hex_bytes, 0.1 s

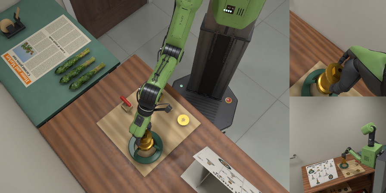R -51 1090 344, 8 99 -6, -59 0 -81, 40, tips 13 9 124, 16 83 125, 7 45 63, -10 43 56. Camera 1271, -4 90 44, 100 4 0

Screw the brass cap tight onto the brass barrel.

8008008007FA82082BBCE800800800800800800800800800800800800
